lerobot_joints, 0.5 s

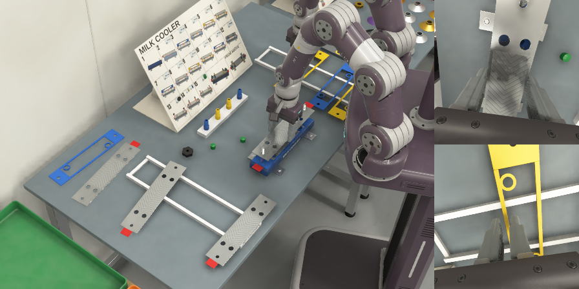R joints 38 28 34 101 0 16 -102, 331 -400 38, 0 0 -100, -90 44 0, 15. L joints -36 20 31 108 -5 21 -74, 332 3 83, 2 3 -100, 91 -41 0, 58. Torso joints 753. Base. Camera 225 1334 1445, 15 -66 -73, -97 -23 0
{"right_j1.pos": 37.9, "right_j2.pos": 27.7, "right_j3.pos": 34.2, "right_j4.pos": 101.4, "right_j5.pos": -0.1, "right_j6.pos": 16.5, "right_j7.pos": -101.7, "right_grip.pos": 16, "left_j1.pos": -35.6, "left_j2.pos": 20.3, "left_j3.pos": 30.9, "left_j4.pos": 108.3, "left_j5.pos": -5.3, "left_j6.pos": 20.5, "left_j7.pos": -73.7, "left_grip.pos": 61, "t1.pos": 753.5, "forward.pos": 0.0, "left.pos": 0.0, "turn_left.pos": 0.0}

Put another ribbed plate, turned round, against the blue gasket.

{"right_j1.pos": 37.9, "right_j2.pos": 27.7, "right_j3.pos": 34.2, "right_j4.pos": 101.4, "right_j5.pos": -0.1, "right_j6.pos": 16.5, "right_j7.pos": -101.7, "right_grip.pos": 16, "left_j1.pos": -35.6, "left_j2.pos": 21.9, "left_j3.pos": 31.6, "left_j4.pos": 107.6, "left_j5.pos": -5.8, "left_j6.pos": 19.1, "left_j7.pos": -73.1, "left_grip.pos": 52, "t1.pos": 753.5, "forward.pos": 0.0, "left.pos": 0.1, "turn_left.pos": 0.0}
